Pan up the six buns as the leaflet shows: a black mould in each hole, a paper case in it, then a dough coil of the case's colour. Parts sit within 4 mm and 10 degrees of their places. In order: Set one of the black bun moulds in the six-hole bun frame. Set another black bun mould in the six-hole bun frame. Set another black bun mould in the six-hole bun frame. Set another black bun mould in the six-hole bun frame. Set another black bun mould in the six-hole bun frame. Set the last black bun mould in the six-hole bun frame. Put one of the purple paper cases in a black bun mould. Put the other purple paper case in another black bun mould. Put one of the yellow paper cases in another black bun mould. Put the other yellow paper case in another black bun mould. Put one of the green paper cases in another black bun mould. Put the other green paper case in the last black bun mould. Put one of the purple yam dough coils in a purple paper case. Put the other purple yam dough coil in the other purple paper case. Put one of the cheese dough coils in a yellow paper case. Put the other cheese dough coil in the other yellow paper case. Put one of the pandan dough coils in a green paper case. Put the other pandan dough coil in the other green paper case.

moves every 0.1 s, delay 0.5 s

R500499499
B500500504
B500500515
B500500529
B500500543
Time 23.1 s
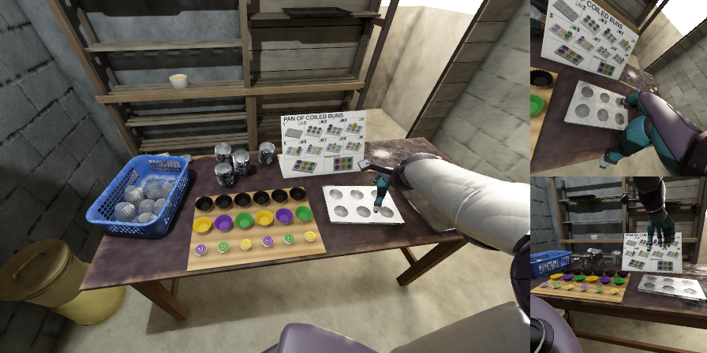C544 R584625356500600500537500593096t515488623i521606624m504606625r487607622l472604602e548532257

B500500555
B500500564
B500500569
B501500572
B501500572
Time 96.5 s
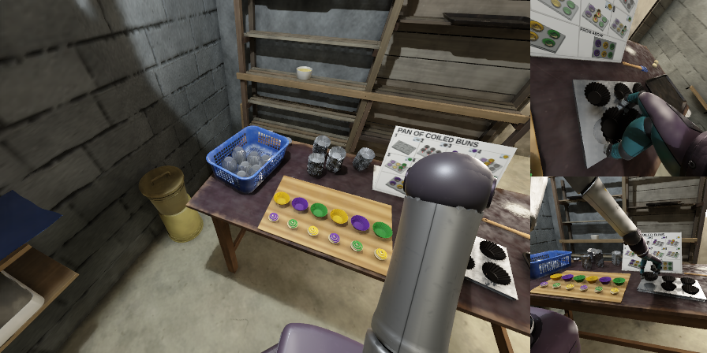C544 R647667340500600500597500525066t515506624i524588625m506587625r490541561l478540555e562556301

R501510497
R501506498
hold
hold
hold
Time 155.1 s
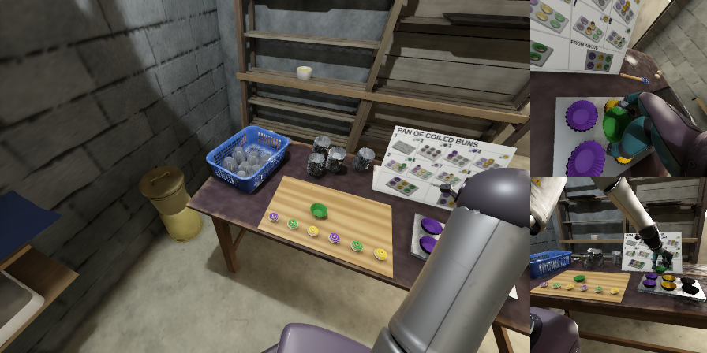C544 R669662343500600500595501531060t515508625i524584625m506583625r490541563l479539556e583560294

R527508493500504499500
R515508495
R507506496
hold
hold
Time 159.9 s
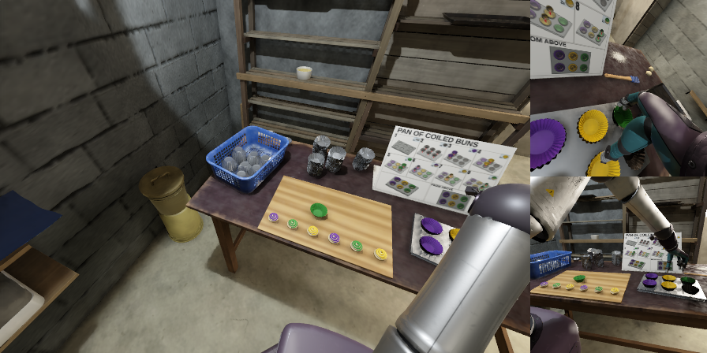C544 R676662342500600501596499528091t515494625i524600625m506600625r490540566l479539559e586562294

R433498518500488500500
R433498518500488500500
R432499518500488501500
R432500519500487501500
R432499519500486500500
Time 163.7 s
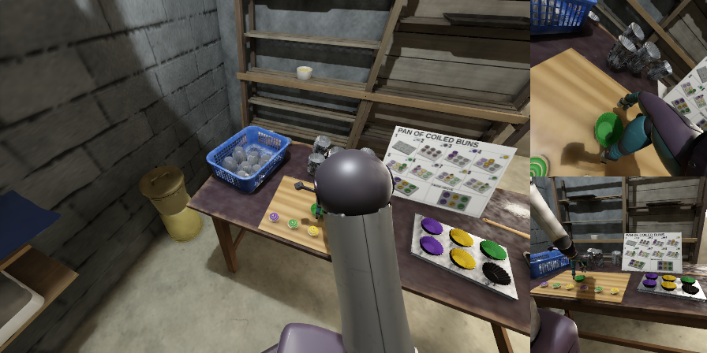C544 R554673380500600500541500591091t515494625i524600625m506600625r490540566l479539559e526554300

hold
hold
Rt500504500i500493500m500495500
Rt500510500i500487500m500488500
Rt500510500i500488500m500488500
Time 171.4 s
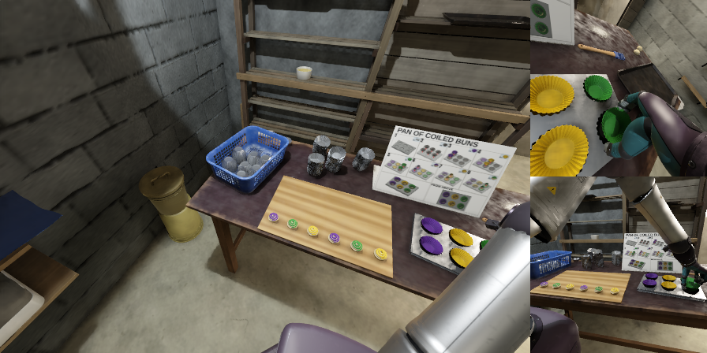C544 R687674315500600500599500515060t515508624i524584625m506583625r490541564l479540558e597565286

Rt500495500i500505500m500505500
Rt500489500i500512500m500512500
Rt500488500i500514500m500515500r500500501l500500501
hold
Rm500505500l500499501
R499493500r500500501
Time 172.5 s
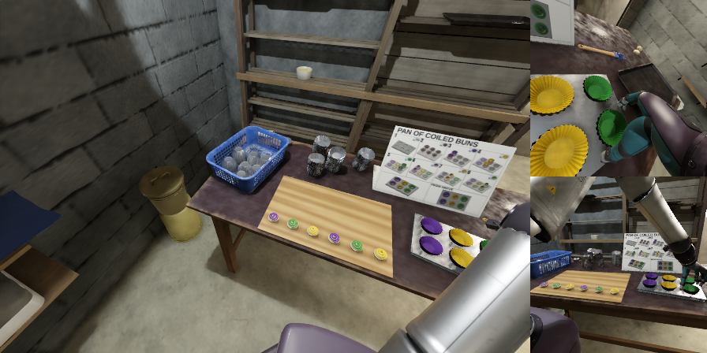C544 R687674315500600500599500515091t515494624i524600625m506600625r490541565l479539559e596565286

R436484515499492500500
R433490516499491500500
R433496516500490500500
R433500517500490501500
R434502517500489501500
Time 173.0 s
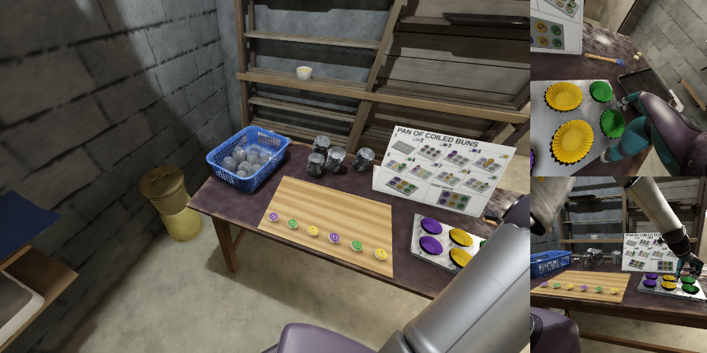C544 R678663318500600501598500519091t515494624i524600625m506600625r490541566l479539559e589557284

R435502517500489501500
R435501516500488500500
R434499515500487500500
R433499515500486500500
R433500516500486501500
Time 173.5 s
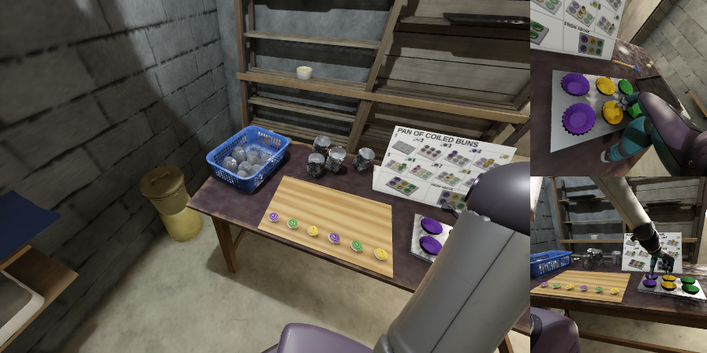C544 R647660326500600500594500534091t515494624i524600625m506600625r490541566l479539559e567546286

R432502516500485501500
R431501517500485501500
R432501516500484500500
R433500517500483500500
R435500517500483500500
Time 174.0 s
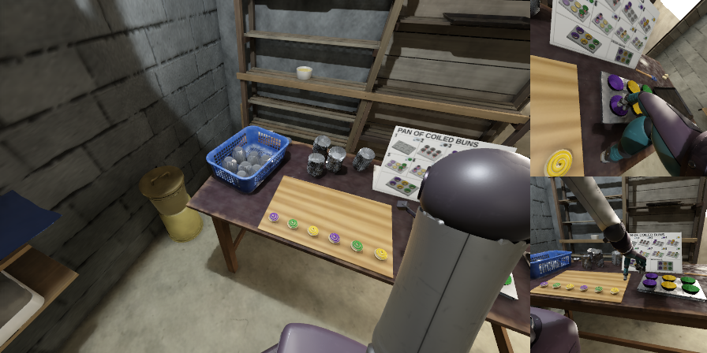C544 R621661333501600500586499550091t515494624i524600625m506600625r490541566l479539559e552542285

R436501517500483501500
R439503515500484501500
R444504514500485501500
R455507511500488500500
R466509508500491500500
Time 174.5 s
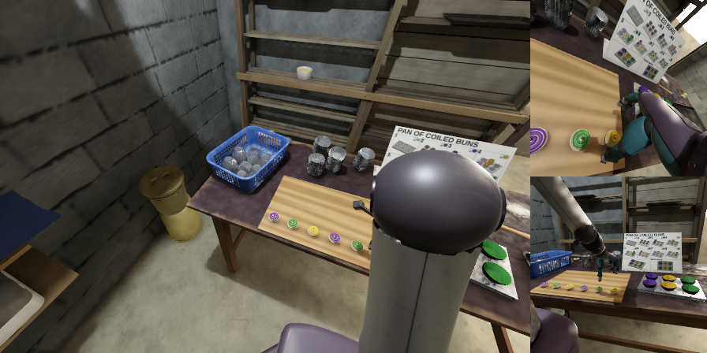C544 R591661341501600500572499570091t515494624i524600625m506600625r490541566l479539559e536540282

R479508504500494501500
R489506501
R497503499
R499502499
hold
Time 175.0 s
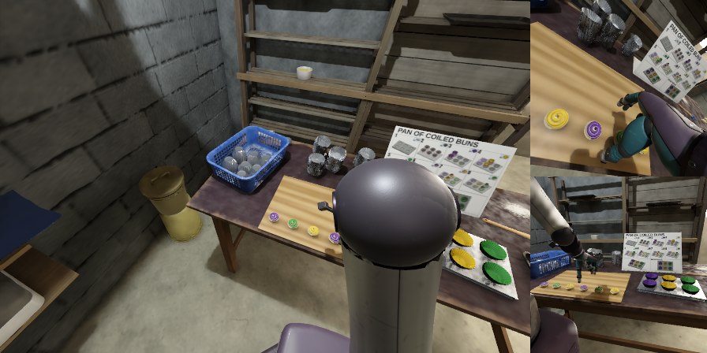C544 R567663348501600500555500584091t515494624i524600625m506600625r490541566l479539559e526540279

hold
R501499499
Rt500504500i500496500m500496500
R501506499t500512500i500487500m500487500
R500515499t500512500i500488500m500487500
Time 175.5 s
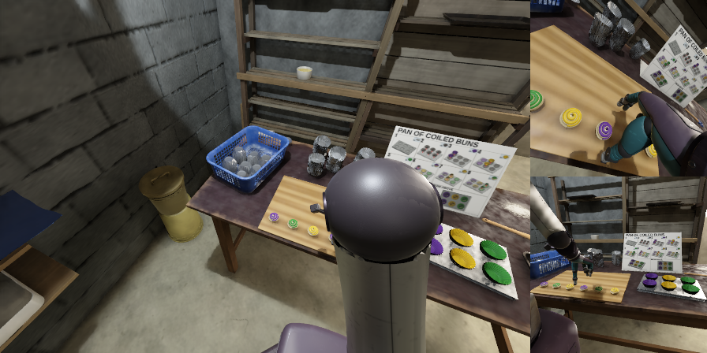C544 R562666349500600500551500586091t515494624i524600625m506600625r490541566l479539559e524541281

R499524499t500501500i499500500m500499500
R500528499t500502500i500499500m500498500r500500499l500500499e487520527
R500525499t500501500i500499500m500499500r500499500l500500501e488519525
R500519499t500504500i500497500m500497500r500500499l500500499e491515519
R501510498r500500498l500501499e496508511
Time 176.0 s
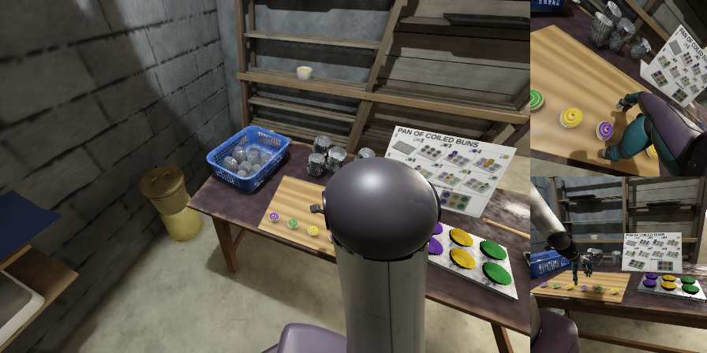C544 R562667349500600500551500586073t515502625i524591625m506591625r490541566l479539559e524542282

Rt500502500i500499500m500499500l500501498e498504505
R501501498i500499500m500499500r500500498
Rt500501500i500498500m500499500l501500499
Ri500499500r500500503l501499502
Rt500502500i500499500m500499500r500500502l500500501
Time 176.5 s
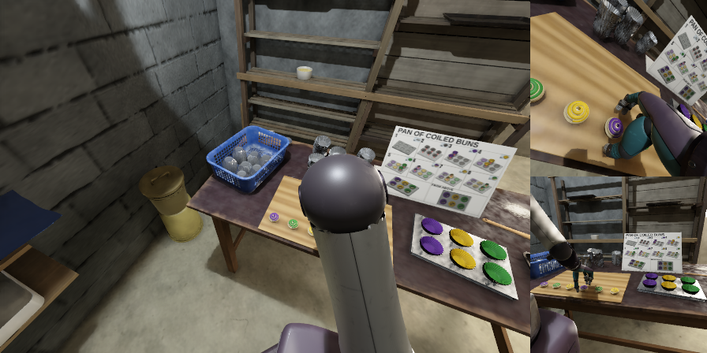C544 R562678349500600500551500586066t515506625i524588626m506587625r490540565l478539558e520550292

Rt500501500r500500502l500500502
Rt500502500i500499500m500499500r500500499l500500499
R501499499t500501500r500500501l500500501
Rt500502500i500499500m500499500r500500499l500500499
Rt500499500r500500501l500500501
R501500499
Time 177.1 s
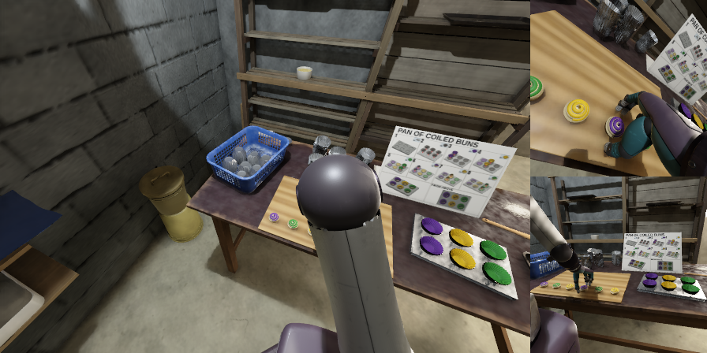C544 R562678349500600500551500586063t515508625i524586625m506586625r490540565l479539559e519550293

hold
Rm500501500
Rt500509500i500491500m500491500
Rt500511500i500488500m500488500
Rt500511500i500488500m500488500
Rt500510500i500488500m500488500
Rt500510500i500494500m500495500
Rt500501499i500499499m500500499
Rt500503499i500499499m500500499r500500498l501500498
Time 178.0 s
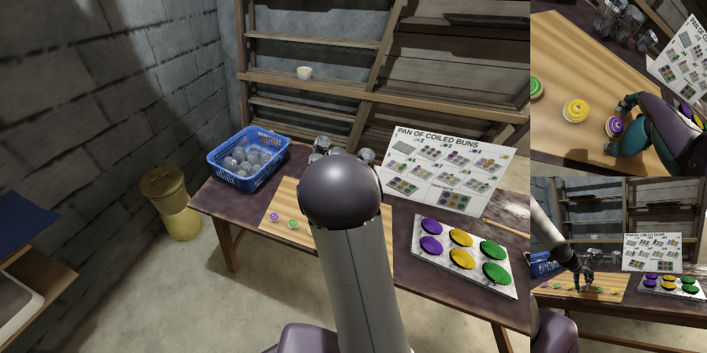C544 R562678349500600500551500586058t515510625i524583626m506583625r490540566l478539560e520550293

Rr500500497
Rt501507499i499496500m500496500l501500497
Rr500500497
hold
Rt500506499i500496499r499501498l500501499
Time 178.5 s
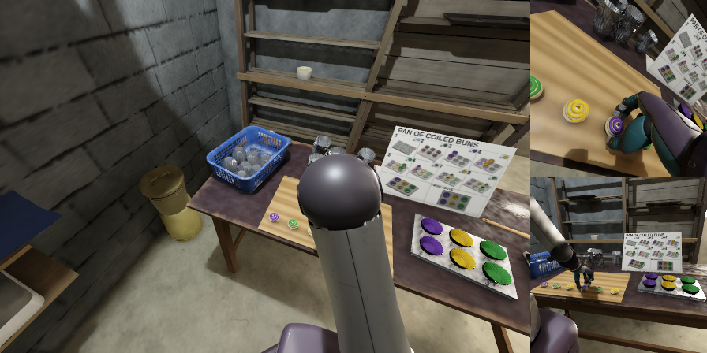C544 R562678349500600500551500586037t515519625i524571626m506572626r490540566l478539560e520550293

hold
hold
R500492498
R500483499
R505470500500501500500
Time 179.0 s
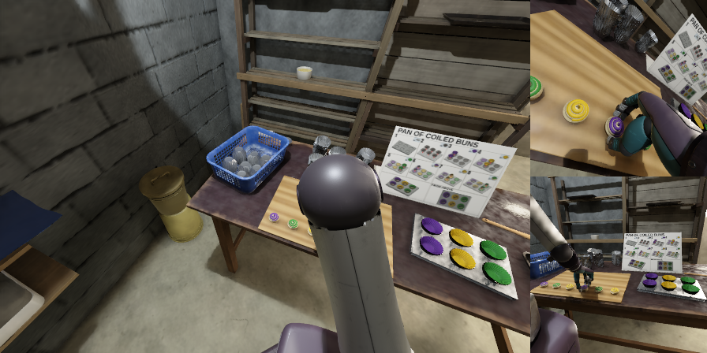C544 R562678349500600500551500586037t515519625i524571626m506571626r491540562l479539556e520550293

R513463501500503500500
R528464503500507500500
R543472505500510500500
R557482507500513500500
R566490508500514500500
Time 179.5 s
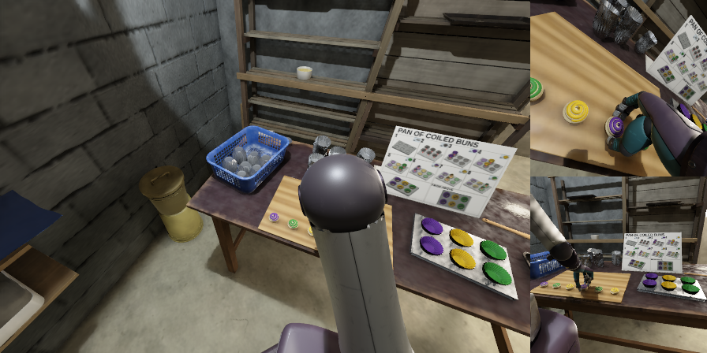C544 R562675349500600500551500586037t515519625i524570626m506571626r490541561l479540555e521547288

R569494508500515500500
R570497509500514499500
R569498509501514499500
R569498508501513499500t502506499l500500499
R569499507501512500500
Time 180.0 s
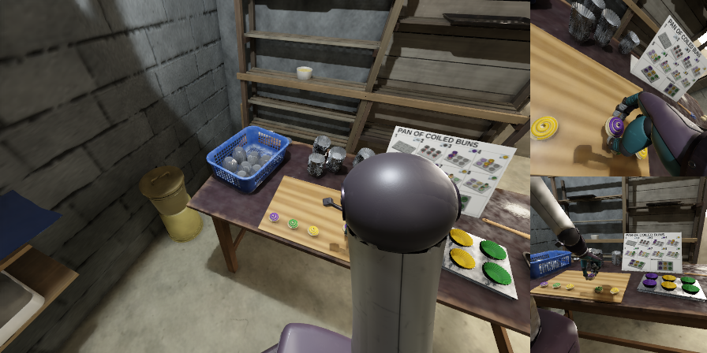C544 R578663351500600500562501578037t515519625i524570626m506571626r490541561l479540555e534541284

R568499506500512500500
R567500506500511500500
R567500506500510500500
R568500506501510499500
R568501506501509499500
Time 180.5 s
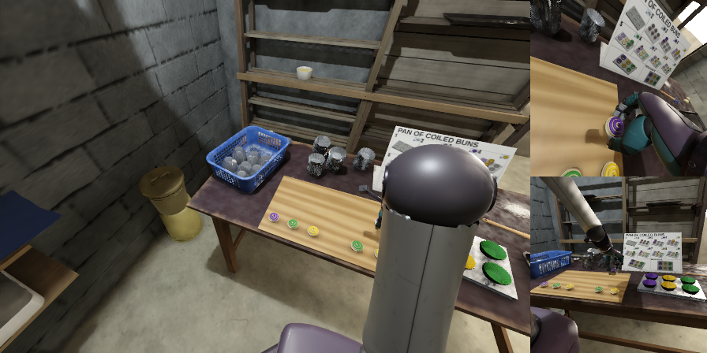C544 R609662355500600500577500564037t516519624i524571626m506571626r490541561l479540555e550546292

R564503506501508499500t499506499m500497498
R557504506500507500500
R544505504500505500500
R531506503500504500500
R518506501
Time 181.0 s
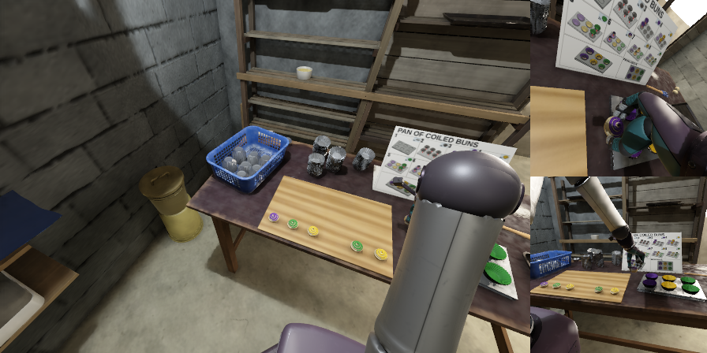C544 R638662359500600500587500550037t516519624i524571626m506571626r490541561l478540555e567554298

R509505499
hold
R500501499501500499500
hold
hold
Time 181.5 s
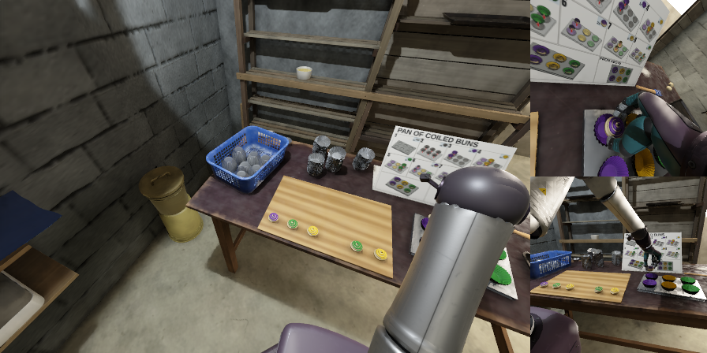C544 R659664361499600499591501542037t515518624i524570625m506571625r490541561l478540555e579563300

R500499499
hold
R500504498
R500510498
R500516498
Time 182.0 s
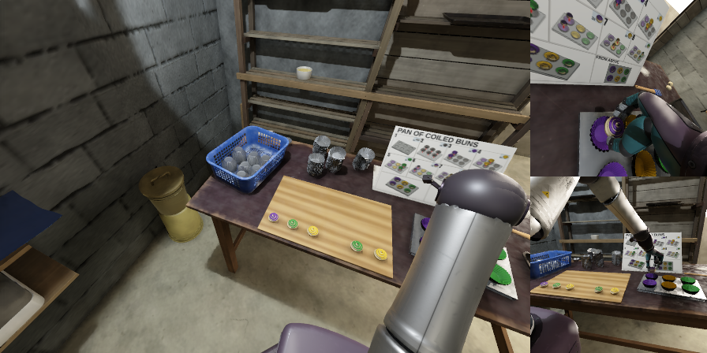C544 R661666361500600500591500542037t515518624i524570625m506571625r490541561l478540555e579564301

R500517498
R500514498
R499510499
R499506499
hold
hold
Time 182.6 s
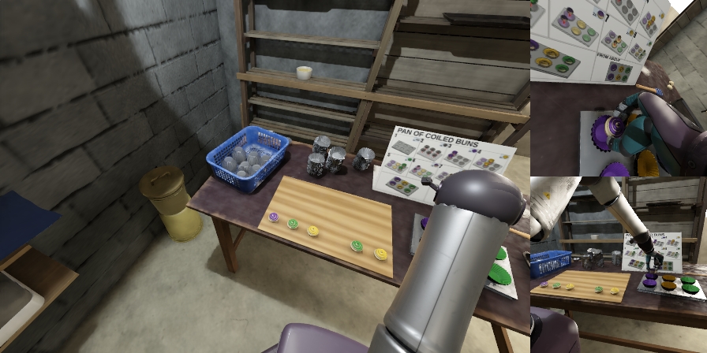C544 R661670361500600500591500542037t515518624i524570625m506571625r490541561l478540555e580566302

R499500500
hold
hold
R500499499
Rt501505500i499497500m500498500
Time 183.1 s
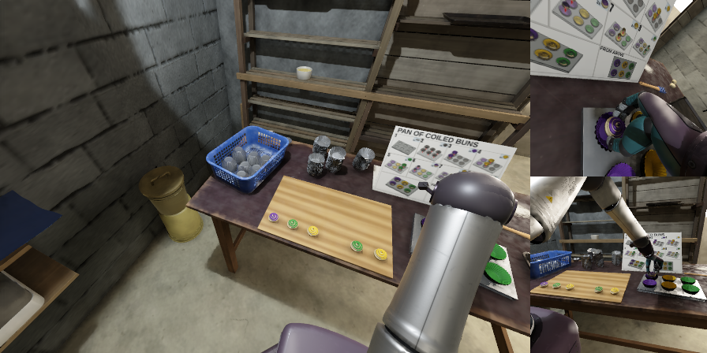C544 R661673360500600500591500542037t515518624i524570625m506571625r490541561l478540555e581568303

R500498498t500502500i500499500m500499500
R499497498t500499500i500501500m500501500
R499494498t500498500i500502500m500502500
R500493499t500499500
R500494499
R500496499t500502500i500503500m500501500r500500502l500500502
Ri500502500m500501500r500499503l501499502
Rt500502500m500501500l501499503
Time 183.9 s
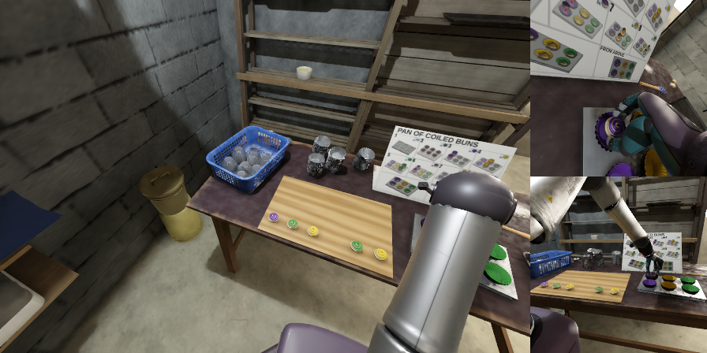C544 R661673360500600500591500542039t515517625i524571626m506571625r490541561l478540555e581568303

Rr500500502
Rm500501500r500500502l500500502
Rr500500502
R499499499l500500501
hold
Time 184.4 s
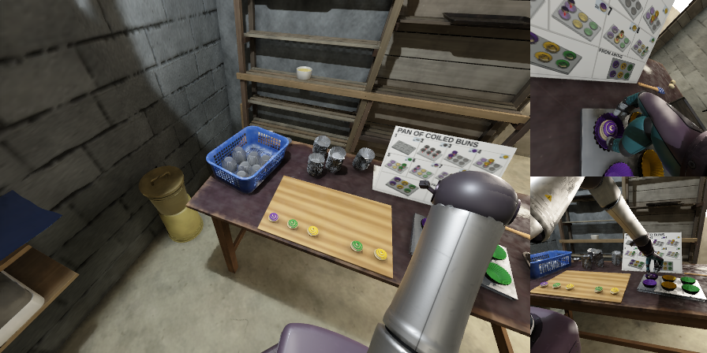C544 R661671360500600500591500542041t515518625i524574626m506573625r490540563l479539557e580567303

hold
R498492500t500490500i500511500m500511500
R494485500500499500500
R482478501500497500500
R468477501500495500500
R453479503500493500500
R441484504500492500500
R435491504500490500500
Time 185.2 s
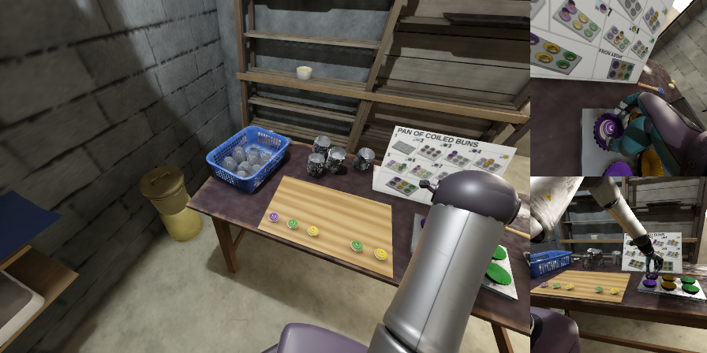C544 R660670360500600500591500542052t515514625i524581626m506581625r490540566l478539559e580566303

R433495504500489500500
R433499503499489501500
R431500504499489501500
R431500505500488500500
R430499506500487500500
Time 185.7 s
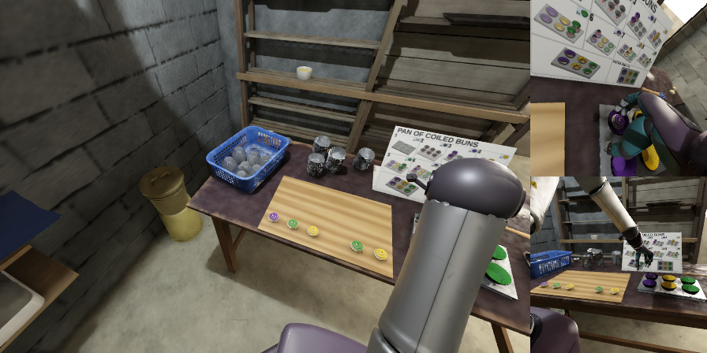C544 R640662362501600501586499551061t515509625i524585626m506585625r490540566l478539559e566555298

R430499505500487500500
R430500504500486501500
R430501502500486501500
R431502502500485501500
R432501502500485500500
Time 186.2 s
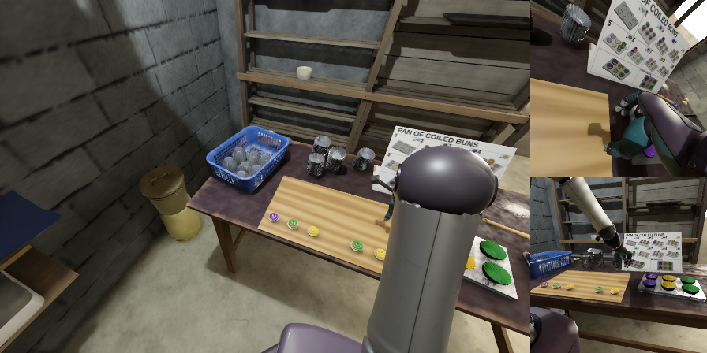C544 R613661364501600500577499564061t515509625i524585626m506585625r490540566l478539559e553549296

R433500503500485500500
R433499504500485500500
R433499503500485501500
R431498503500484501500
R430497503500484501500
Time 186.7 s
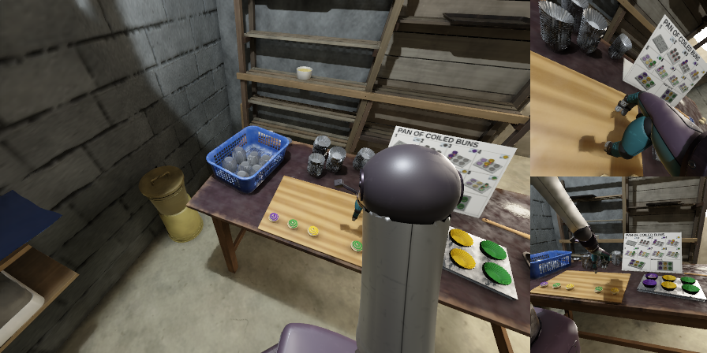C544 R579662367500600500559500581061t515509625i524585626m506585625r490540566l478539559e535545291

R430498502500484500500
R432498502500485500500
R434500502500485500500
R436502504500485500500
R440504505500486501500
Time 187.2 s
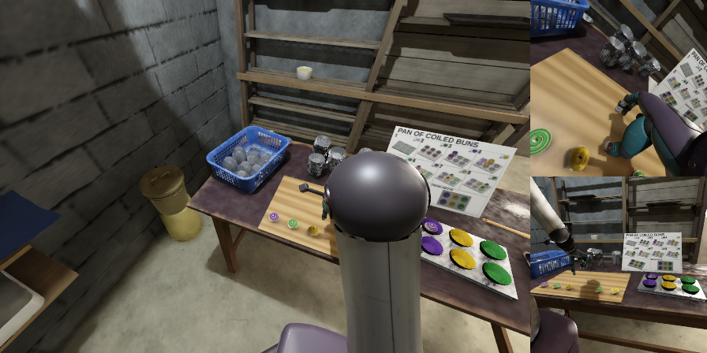C544 R549661369500600500539500592061t515509625i524585626m506585625r490540566l478539559e524544286

R445507505500488501500
R455508504500491501500
R466509502500493500500
R480507500
R490505499
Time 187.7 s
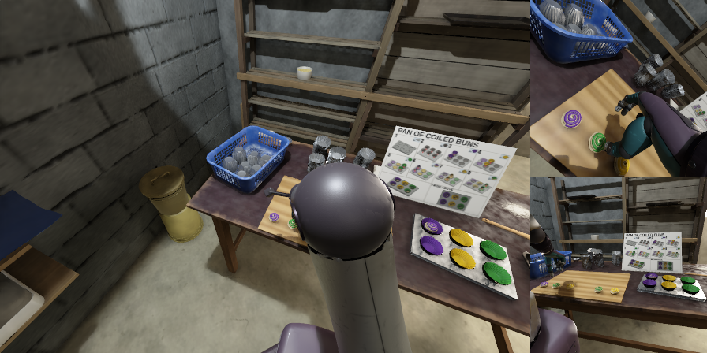C544 R523662371501600500519500598061t515509625i524585626m506585625r490540566l478539559e516545283

hold
hold
hold
hold
hold
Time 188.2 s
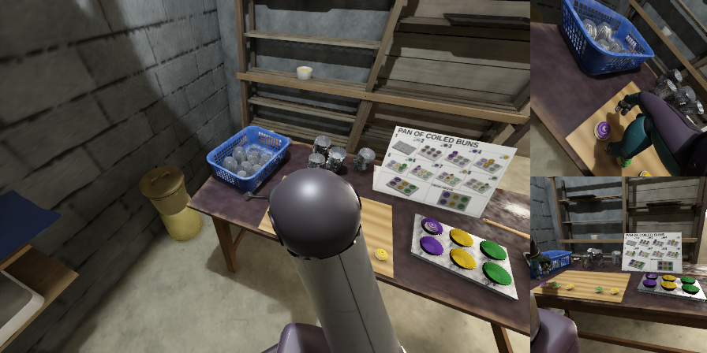C544 R506665372500600500507500600061t515509625i524585626m506585625r490540566l478539559e510548285

hold
R501499498
hold
hold
R501499499
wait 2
R500507499
R500515499
R499523499
R500526498
R500523498
R501517498
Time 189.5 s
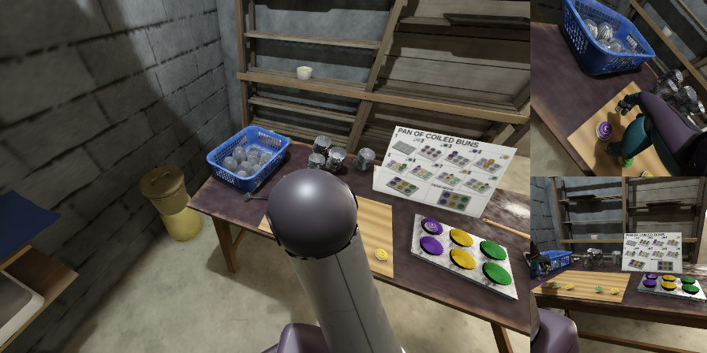C544 R506666372500600500507500600061t515509625i524585626m506585625r490540566l478539559e510549285

R502509498
hold
hold
hold
R500499499
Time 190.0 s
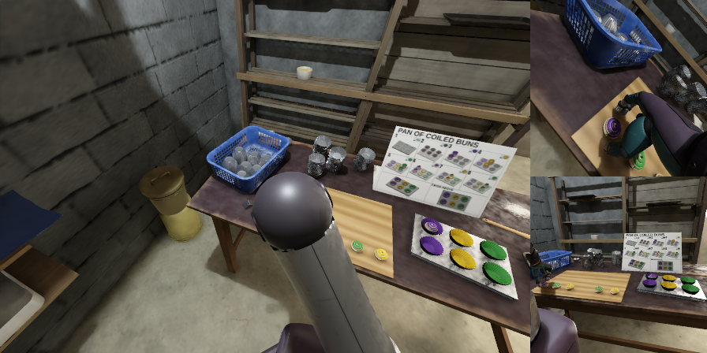C544 R506676372500600500507500600061t515509625i524585626m506585625r490540566l478539559e505554289

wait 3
R500499499
hold
hold
Rt500513500i500490500m500488500
Rt500514500
Rt500513500i500489500m500488500
Rt500510500i500487500m500488500
Rt500500499i500499499m500499499
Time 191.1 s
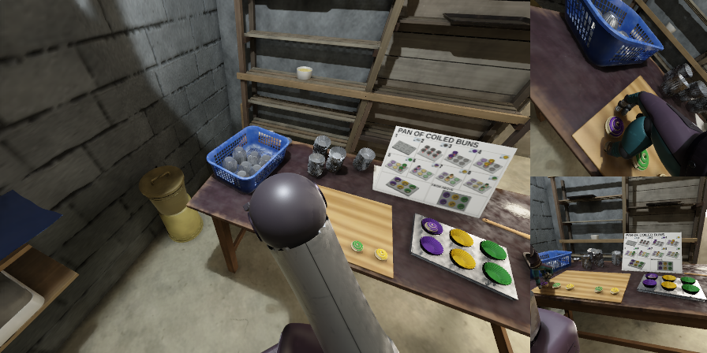C544 R506678372500600500507500600061t515509625i524585626m506585625r490540566l478539559e504556290

Rt500502499m500500499r500500498l501500498
Ri499502499r500500497
Rt500507499i499497500m500496499r500500497l501500497
Ri500495500r500501498l500501498
Ri500496500r500501498
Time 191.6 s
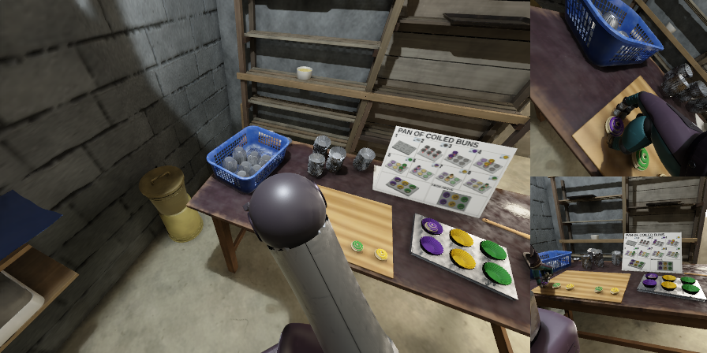C544 R506677372500600500507500600037t515520625i524571626m506572626r490540566l478539559e504556290

Rl500501499
hold
R500495499
R500488500
R503478499
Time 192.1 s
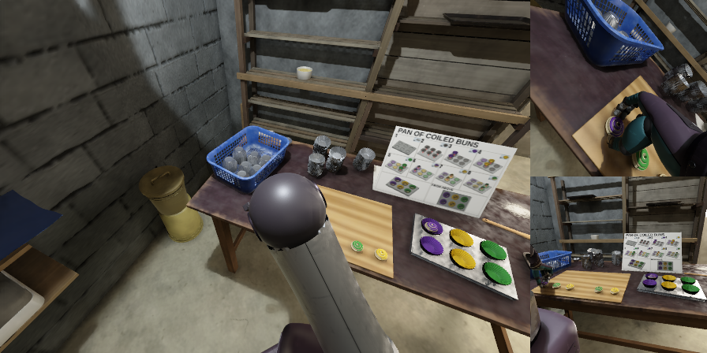C544 R506678372500600500507500600037t515520624i524573625m506573625r490540562l479539556e504556290

R507468498500501500500
R519465495500504500500
R533468491500507500500
R549476487500511500500
R560484485500513500500
